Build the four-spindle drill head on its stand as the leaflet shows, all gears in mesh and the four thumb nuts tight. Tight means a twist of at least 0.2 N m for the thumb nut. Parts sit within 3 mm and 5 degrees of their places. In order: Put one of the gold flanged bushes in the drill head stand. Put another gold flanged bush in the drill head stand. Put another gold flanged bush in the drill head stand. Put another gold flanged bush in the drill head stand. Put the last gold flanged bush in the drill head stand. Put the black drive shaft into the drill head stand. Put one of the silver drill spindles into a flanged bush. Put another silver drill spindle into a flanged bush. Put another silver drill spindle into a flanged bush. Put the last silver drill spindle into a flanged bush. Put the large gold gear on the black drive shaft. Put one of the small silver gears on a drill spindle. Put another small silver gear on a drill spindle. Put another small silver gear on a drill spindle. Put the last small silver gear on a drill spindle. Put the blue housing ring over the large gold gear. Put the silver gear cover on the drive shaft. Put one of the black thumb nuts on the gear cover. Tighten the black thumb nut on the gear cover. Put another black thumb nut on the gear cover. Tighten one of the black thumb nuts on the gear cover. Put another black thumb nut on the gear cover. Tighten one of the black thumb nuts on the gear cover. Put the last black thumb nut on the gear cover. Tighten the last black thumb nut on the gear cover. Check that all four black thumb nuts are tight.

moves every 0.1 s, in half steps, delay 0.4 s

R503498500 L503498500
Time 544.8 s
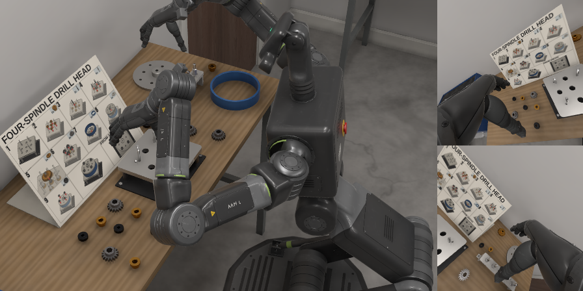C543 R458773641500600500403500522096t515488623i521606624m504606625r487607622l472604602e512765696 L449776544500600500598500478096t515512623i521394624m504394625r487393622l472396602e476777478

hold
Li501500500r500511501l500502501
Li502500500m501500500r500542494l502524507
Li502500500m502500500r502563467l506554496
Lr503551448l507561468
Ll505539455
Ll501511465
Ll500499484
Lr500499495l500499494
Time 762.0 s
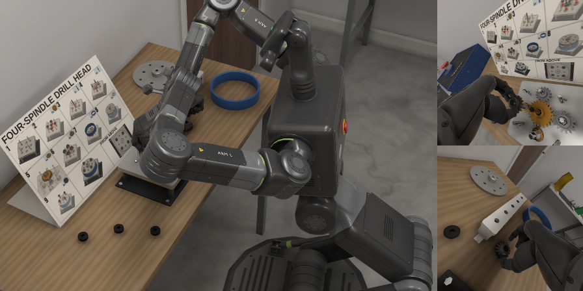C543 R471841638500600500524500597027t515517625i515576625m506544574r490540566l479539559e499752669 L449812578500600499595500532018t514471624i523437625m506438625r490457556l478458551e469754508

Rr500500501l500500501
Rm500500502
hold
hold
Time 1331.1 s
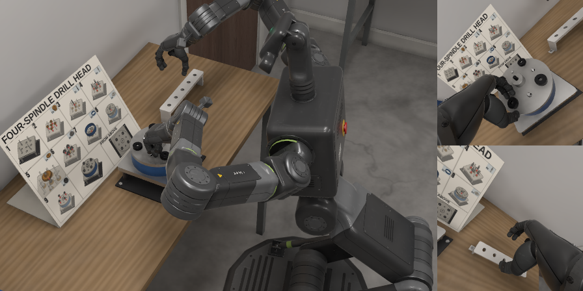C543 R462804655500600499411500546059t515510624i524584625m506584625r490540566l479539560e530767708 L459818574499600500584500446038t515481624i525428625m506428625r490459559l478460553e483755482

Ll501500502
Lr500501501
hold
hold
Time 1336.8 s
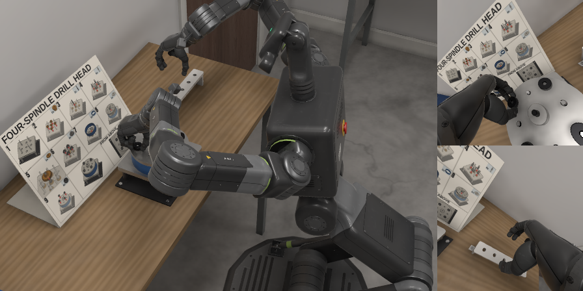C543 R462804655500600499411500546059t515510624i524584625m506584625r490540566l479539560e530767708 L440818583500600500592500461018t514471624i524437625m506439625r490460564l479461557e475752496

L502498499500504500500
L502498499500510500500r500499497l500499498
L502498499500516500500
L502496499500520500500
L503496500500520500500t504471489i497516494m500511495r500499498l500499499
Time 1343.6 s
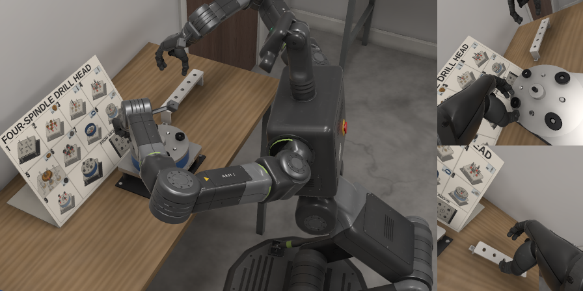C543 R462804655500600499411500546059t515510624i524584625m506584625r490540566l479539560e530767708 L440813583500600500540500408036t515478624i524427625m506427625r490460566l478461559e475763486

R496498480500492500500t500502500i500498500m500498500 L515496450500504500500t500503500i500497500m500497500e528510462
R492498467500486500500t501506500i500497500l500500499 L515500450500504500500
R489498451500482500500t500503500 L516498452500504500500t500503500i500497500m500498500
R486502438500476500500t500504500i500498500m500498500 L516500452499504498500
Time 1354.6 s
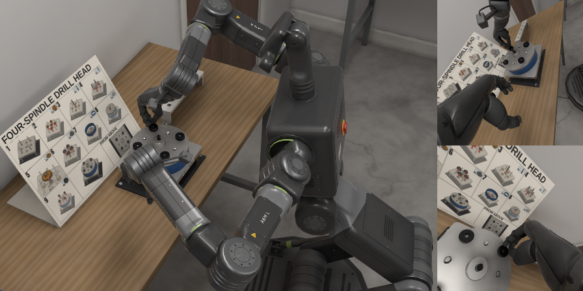C543 R449816606499600501417499556000t508547620i525554626m507555625r490543556l478541551e493763667 L452808532499600500530500405060t515490624i524416625m506416625r490460566l478461559e507783454

Rt505472505i501517499m500515500r500498507l500498505
Rt507468505i500516499m500512501
Rt510472503i500507499l500500502
Rt509484501r500500502
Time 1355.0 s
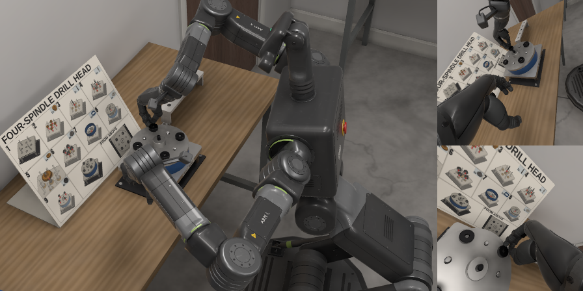C543 R449816606499600501417499556000t508548619i523555626m506557625r490542558l478541552e493763667 L452808532499600500530500405060t515490624i524416625m506416625r490460566l478461559e507783454

Rt502501500l501500502
Rt498508500
hold
hold
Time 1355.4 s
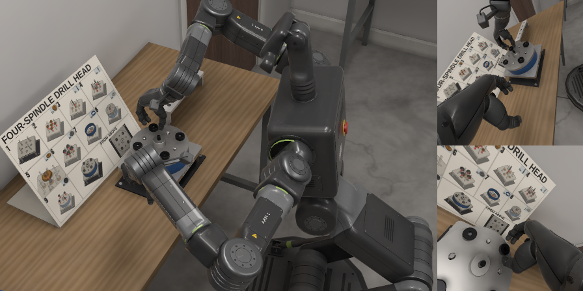C543 R449816605500600501417499555040t514517624i524573625m506572625r490540565l478539557e493763667 L452808532499600500530500405060t515490624i524416625m506416625r490460566l478461559e507783454

hold
Rt500501500
hold
hold
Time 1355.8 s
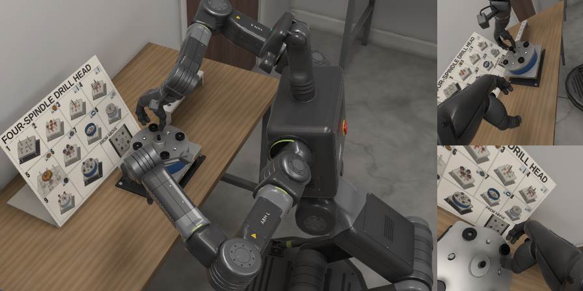C543 R449816605500600501417499555038t515519624i524573625m506572625r490540566l479539559e493763667 L452808532499600500530500405060t515490624i524416625m506416625r490460566l478461559e507782454

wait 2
R503498495500494500500
R505500490497488500500
R503500492497482500500
R503500497500478500500
R504498499500470500500
R504498499498466501500
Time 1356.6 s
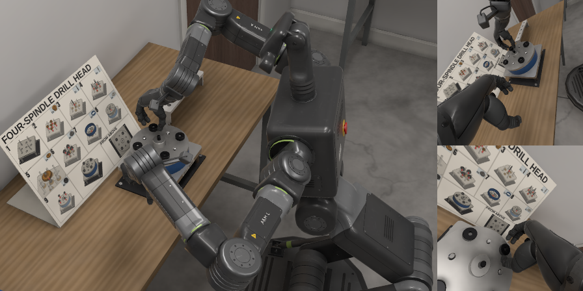C543 R449816605500600501416499554036t515521624i524573625m506572625r490540566l479539559e493763667 L452808532499600500530500405060t515490624i524416625m506416625r490460566l478461559e506783454

R503498500498464501500
R503500500500464500500
R504500499500464500500
R503500497498464501500
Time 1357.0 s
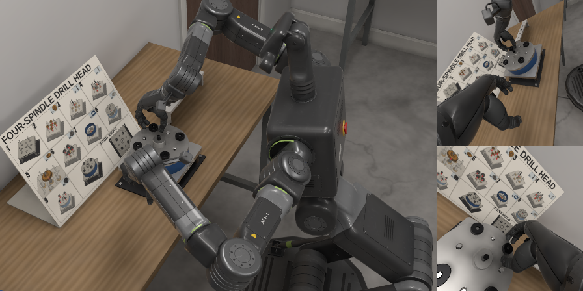C543 R450817603500600500408500539036t515521624i524573625m506572625r490540566l479539559e494764670 L452808532499600500530500405060t515490624i524416625m506416625r490460566l478461559e506783454

R503498497497464500500
R504498499499464498500
R503498500500468500500
R503498500498474501500
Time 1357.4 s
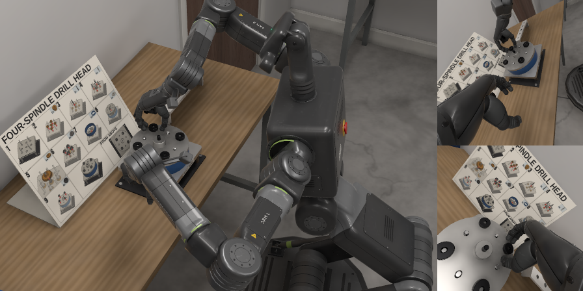C543 R450817603500600500401500514036t515521624i524573625m506572625r490540566l479539559e496766676 L452808532499600500530500405060t515490624i524416625m506416625r490460566l478461559e507783454

R504498499498480501500
R504500502500488500500
R504500502500494500500
R503498500
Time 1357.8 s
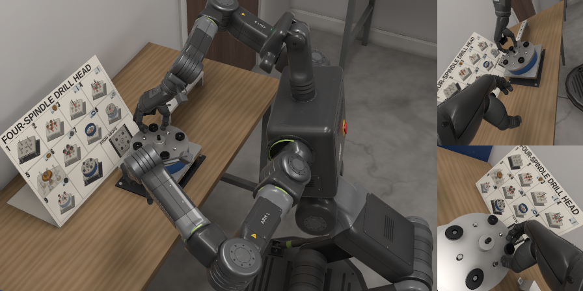C543 R450817602500600500401500489036t515521624i524573625m506572625r490540566l479539559e498769682 L452808532499600500530500405060t515490624i524416625m506416625r490460566l478461559e507783454

hold
hold
hold
hold
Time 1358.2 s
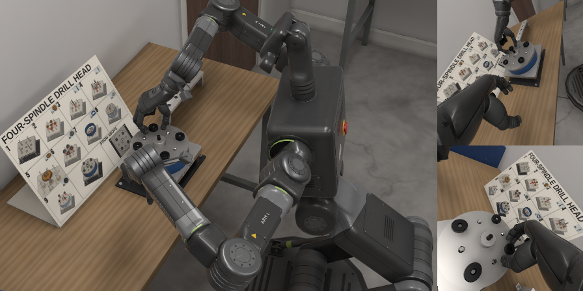C543 R451817602500600500402500479036t515521624i524573625m506572625r490540566l479539559e499770684 L452808532499600500530500405060t515490624i524416625m506416625r490460566l478461559e507783454

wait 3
R499498508
R497496515
hold
hold
R501498502
Rt500504500i500496500m500495500
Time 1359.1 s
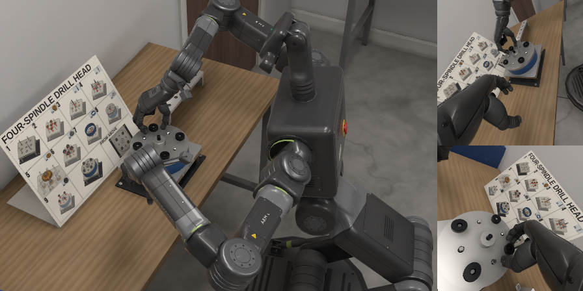C543 R450817603500600499402500478036t515521624i524573625m506572625r490540566l479539559e500771684 L452808532499600500530500405060t515490624i524416625m506416625r490460566l478461559e507783454

hold
Rt500504500m500495500
Rt500504500i500496500m500495500
Rt500504500m500495500
Rt500504500i500496500m500495500
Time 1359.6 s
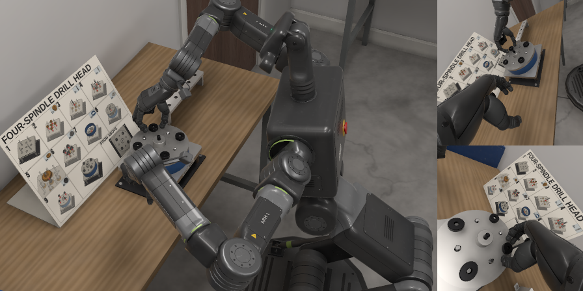C543 R450817604500600499402500478032t515523624i524571625m506570625r490540566l479539559e500771685 L452808532499600500530500405060t515490624i524416625m506416625r490460566l478461559e507783454

Rt500499500i500496500m500499499
Rm500500499
Rt500502499i500501500m500498499
Rt501516496i499495498m500491497r500500498l500500499
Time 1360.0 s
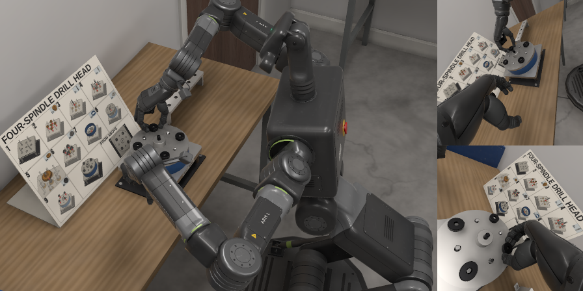C543 R450817604500600499402500478023t515527624i524566625m506564626r490540566l479539559e500771685 L452808532499600500530500405060t515490624i524416625m506416625r490460566l478461559e507783454

Rt502527491i498489496m499486494r500500497l500500497
Rt503528490i498487496m499485494
Rr500500497l501501497
Rr500500497l501501498
Rl501501498
R503498500500504500500r500500497l500500498
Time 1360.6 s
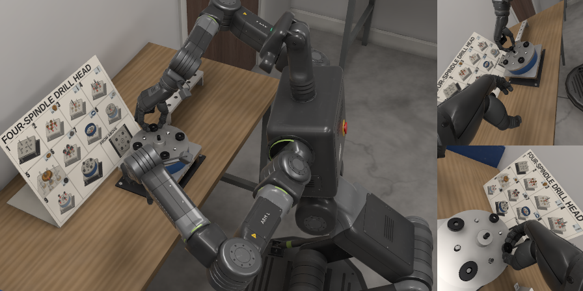C543 R450817604500600499402500478019t515529624i524564625m506562625r490540564l479539557e500771685 L452808532499600500530500405060t515490624i524416625m506416625r490460566l478461559e507783454

R501498502500510500500
R501498502500514500500r500501497l500500498
R501498502500516500500
R501498502500514500500t505530488i498486495m500486493r500501498l500501498
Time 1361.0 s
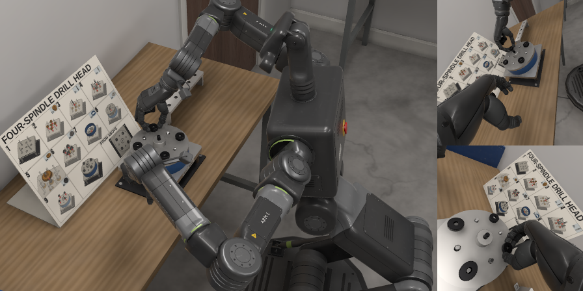C543 R450817604500600499402500479018t515530624i524564625m505562625r490540561l479540555e500771685 L452808532499600500530500405060t515490624i524416625m506416625r490460566l478461559e507783454

Rt506533486i497484494m500484492r500501498
Rt507536483i497483493m500482491l500501499
Rr500501499
Rr500502499
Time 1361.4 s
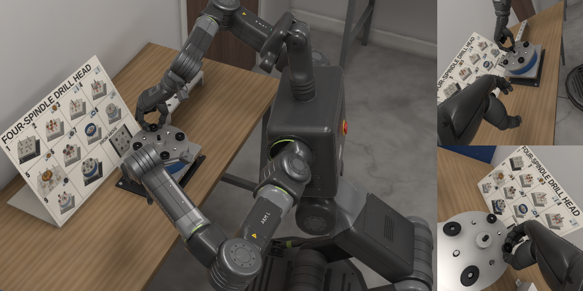C543 R450817604500600499401500488018t513530624i524563625m505562625r490541558l479540552e499770683 L452808532499600500530500405060t515490624i524416625m506416625r490460566l478461559e507783454

Ri497483494
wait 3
Rt508536483
R503498500500504500500
R502498499500510500500
R502498499500514500500
R502498499500516500500
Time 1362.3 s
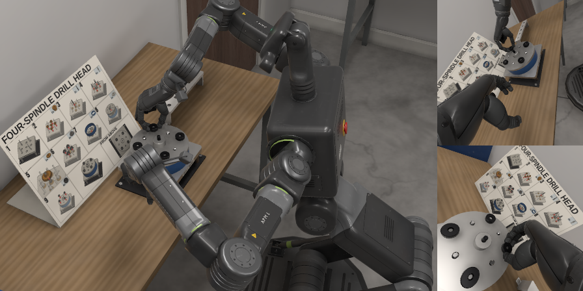C543 R450817604500600499400500490017t513530624i525563625m507561625r490543556l478541551e499770683 L452808532499600500530500405060t515490624i524416625m506416625r490460566l478461559e507783454

R502498499500514500500
Rt510536483
hold
hold
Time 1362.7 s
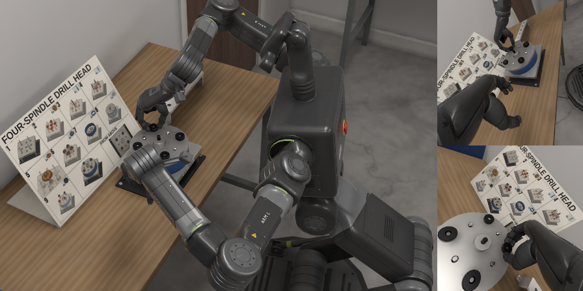C543 R450817604500600499400500497017t513530624i525563625m507561625r490543556l478541551e498769682 L452808532499600500530500405060t515490624i524416625m506416625r490460566l478461559e507783454

hold
Rt511537483
hold
hold
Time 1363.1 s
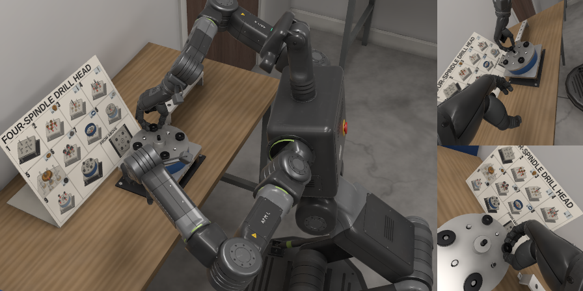C543 R450817604500600500400500502017t513530624i525562625m507561625r490543556l478541551e498768680 L452808532499600500530500405060t515490624i524416625m506416625r490460566l478461559e507783454

hold
R503498500498508501500
R503498500498514501500
R502498499500518500500
R502498499500518500500t511537482i496483493
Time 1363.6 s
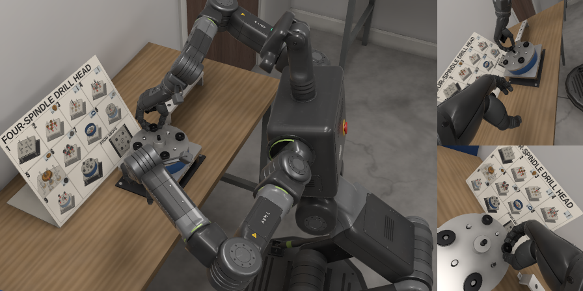C543 R450817604500600500400500502017t514530624i525563625m507561625r490543556l478541551e498768680 L452808532499600500530500405060t515490624i524416625m506416625r490460566l478461559e507783454

hold
hold
R501498502500502500500
hold
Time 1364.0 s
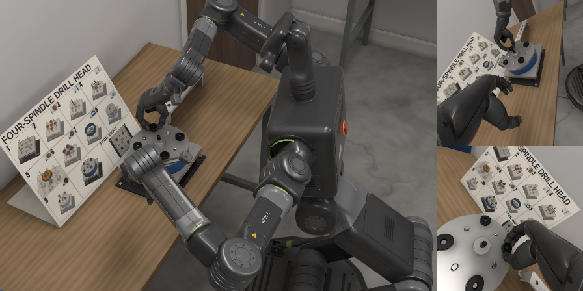C543 R450817604500600499400500509017t514530624i525563625m507561625r490543556l478541551e497768679 L452808532499600500530500405060t515490624i524416625m506416625r490460566l478461559e507783454

hold
hold
hold
hold
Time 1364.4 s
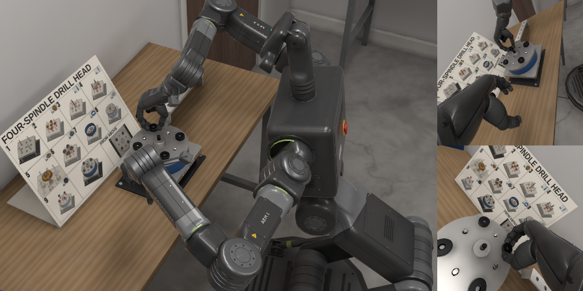C543 R450817604500600499401500514017t517529624i524562624m507561625r490543556l478541551e497767678 L452808532499600500530500405060t515490624i524416625m506416625r490460566l478461559e507783454

hold
R501498502500508500500
R501498502500514500500
R501498502500518500500t506537482i497484494
R501496502500518500500
R501496502500512500500
hold
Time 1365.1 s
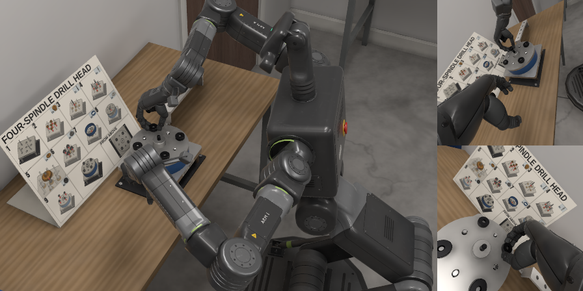C543 R450817604500600499401500517017t517529624i524562624m507561625r490543556l478541551e496767677 L452808532499600500530500405060t515490624i524416625m506416625r490460566l478461559e507783454

hold
hold
Ri497485494m498481490
hold
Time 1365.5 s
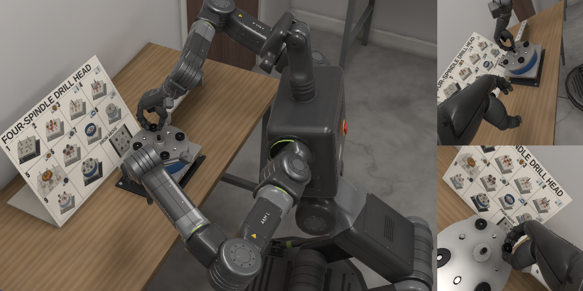C543 R450817604500600499403500526017t516529624i524562624m507562625r490543556l478541551e495766675 L452808532499600500530500405060t515490624i524416625m506416625r490460566l478461559e506783454

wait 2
R502498499500508500500
R502498499500514500500
R502498499500518500500
R501498502500516500500t509537482m495480489
R501496502500510500500
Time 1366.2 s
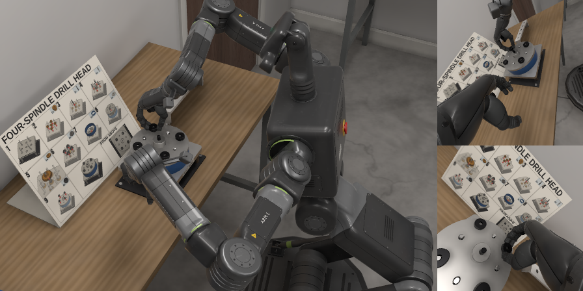C543 R450817604500600499404500527018t517529624i524562624m509562625r490543556l478541551e495766675 L452808532499600500530500405060t515490624i524416625m506416625r490460566l478461559e506783454

R501496502500506500500m499481491
R500496503i497483494m505493498
hold
Rt507536483i496481493m501489495
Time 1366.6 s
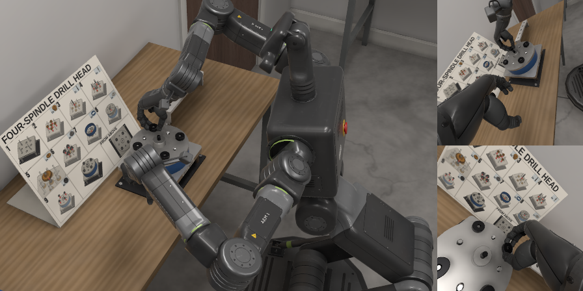C543 R450817603500600500407500537015t515530624i524562624m502559623r490543556l478541551e494765672 L452808532499600500530500405060t515490624i524416625m506416625r490460566l478461559e507783454

hold
hold
R497498497
hold
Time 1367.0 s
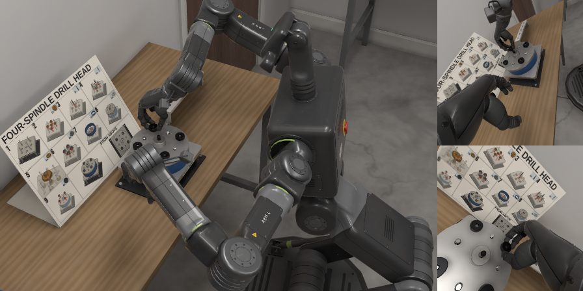C543 R450817604500600500407500538015t518530624i526564625m505557624r490543556l478541551e494765672 L452807532499600500530500405060t515490624i524416625m506416625r490460566l478461559e506782455

R501498502500500500500t505536483
hold
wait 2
R503498503500500500500
hold
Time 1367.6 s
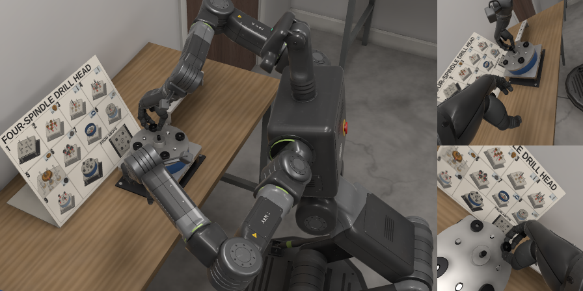C543 R450817604500600501407500538015t517531624i526564625m504557624r490543556l478541551e494765671 L452808532499600500530500405060t515490624i524416625m506416625r490460566l478461559e507783454

Ri495480492
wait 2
Rt502519494i497489497m501494498
Rt500501500i500499500m500499500
Rt500499500i500501500m500501500
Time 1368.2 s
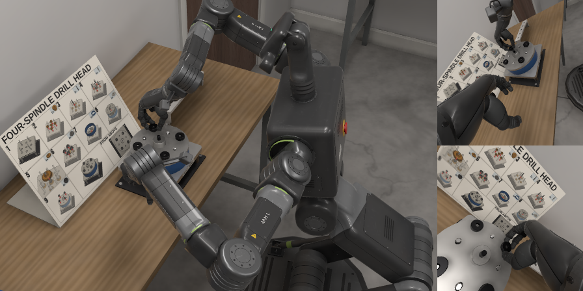C543 R450817604500600501407499537015t517531624i526564625m504557624r490543556l478541551e494765672 L452808532499600500530500405060t515490624i524416625m506416625r490460566l478461559e506783454

Rt500499500i500502500m499502500
Rt500499500i500502500m500502500
Rt500499500i500502500m500503500
Rt499492500i499508500m500510501r500499504l500500502
Rt499493500i498507500m501511501l500499503
Rt499495500i498503500m502509501r500498507l501498506
Rt499499500
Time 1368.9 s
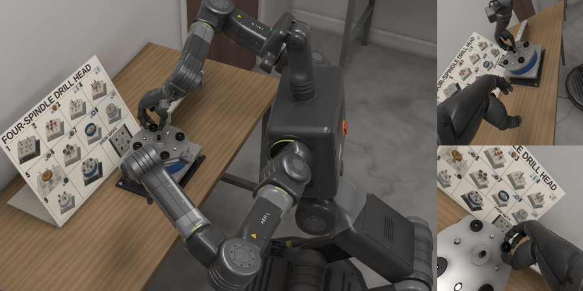C543 R450817604500600501407500538021t517528624i526567625m504559624r490543556l478541551e494765672 L452808532499600500530500405060t515490624i524416625m506416625r490460566l478461559e506782454

Rm501502500r500500503l500500503
Rr500500502l500500502
Rr500500502l500500502
hold
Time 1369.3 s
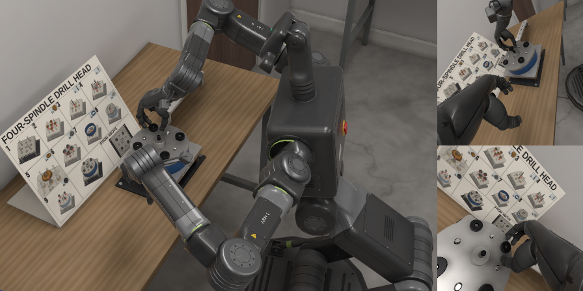C543 R450817604500600501407500538036t516521624i524574626m505570625r490542560l478540554e494765672 L452808532499600500530500405060t515490624i524416625m506416625r490460566l478461559e506783454

hold
Rr500499501
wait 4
R499492498497500500500
R496484495
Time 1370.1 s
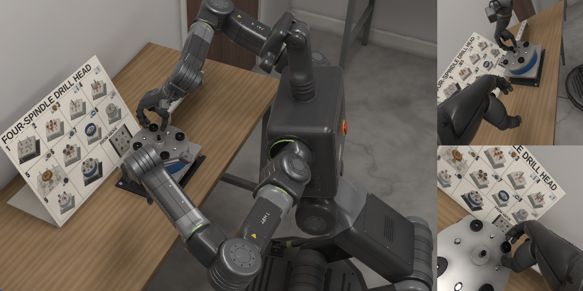C543 R450817604500600501407500538036t515521624i524573625m506572625r490540566l479540559e494765672 L452808532499600500530500405060t515490624i524416625m506416625r490460566l478461559e507783454

R497474500497502500500
R502466506
R506460519498500501500
R508462530
R511468541
R514474546t500499500i500501500m500501500 L503498503
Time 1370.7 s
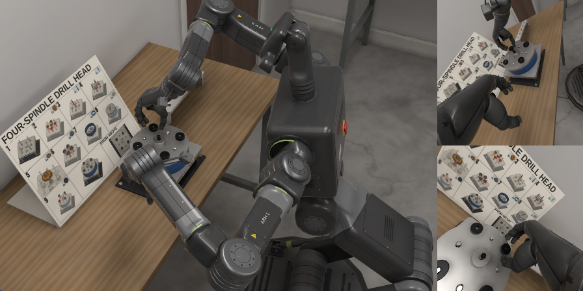C543 R450814604501600500408501538036t515521624i524573625m506572625r490540566l479540559e494764671 L452808532499600500530500405060t515490624i524416625m506416625r490460566l478461559e507783454

R515482548500502500500 L501498510500496500500
R516490549500504500500t500498500i500502500m500502500 L501496520500490500500t500498500i500502500m500502500
R516494549500504500500 L502494533500482500500t500494500i500503500
R516496552500504500500t500498500i500502500m500502500 L501490547500476500500t500497500
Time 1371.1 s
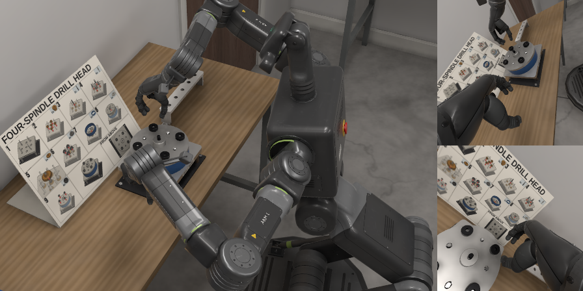C543 R451807609500600499408500538036t515521624i524573625m506572625r490540566l479540559e498761676 L452808532499600500530500405060t515490624i524416625m506416625r490460566l478461559e507782454

R515498554500504500500 L500490561500470500500t500495500i500503500m500502500
R516498552500506500500t500498500i500502500m500502500 L500492571500466500500t501486499i499508500m500508499r500500498l501499498
R516498552 L500492574500462500500t500497500i500504500m500505500r500500501l501500501
R518496551500504500500t500498500i500502500m500502500 L500492574500462500500t500492499i500505500m500505499r500500499l501500500e455454539
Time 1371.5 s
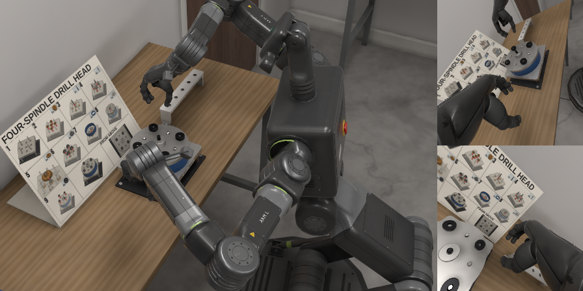C543 R453805619500600499408500540039t515520624i524574626m506574625r490540566l479540559e504761685 L452807536499600500536500407056t515489624i524417625m506417625r490460566l478461559e505781455

R516498552500506500500t500498500 L502490575500462500500t500503500i500501500m500501500r500500501l500500501e454444548
R517498554500506500500t500497500i500502500m500502500 L503490577500462500500t500496500i500503500m500502500
R517500554500504500500t500498500 L500494577501462502500t501485497i499508499m500508499r500500498l500500498
R519498552500504500500t500498500i500502500m500502500 L499496575501462502500t500500501i500502500m500503500r500500501l500500501
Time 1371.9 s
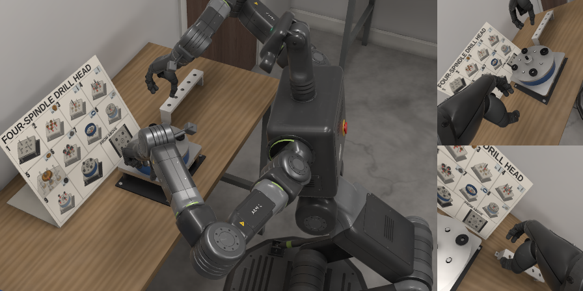C543 R456805630500600499410500543043t515518624i524576626m506576625r490540566l479540559e510763693 L451806549500600499557499418040t515478624i523424625m506423625r490460565l479461558e497775461

R520500551500506500500 L497498574500460500500t500493499i500505500m500504500r500500499l500500499
R520500551t500498500i500502500m500502500 L498498571500460500500t499509501i501497500m500498501r500500502l500500501
R516498549500504500500m500502500e542506527 L498498568501462502500t500506501r500500501l500500501e465450591
R515496551500504500500t500498500i500502500m500502500 L498500568501462502500e472452596
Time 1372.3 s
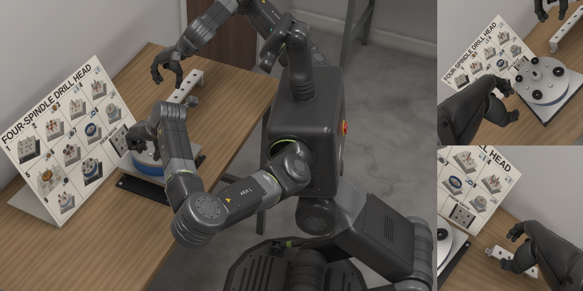C543 R459805641500600498411500546048t515515624i524578626m506578625r490540566l479540559e518766700 L451805565500600499577499437032t515474623i523428625m506427625r490460565l479461559e487764472

R516496549500506500500t500498500m500502500 L501500568500462500500e476456600
R518500551t500498500i500502500m500502500 L501502568500462500500i500500501e478466603
R516496549500506500500t500498500m500502500 L499502569500464500500e484472604
R518498548t500498500i500502500m500502500 L499510567500468500500e487484601
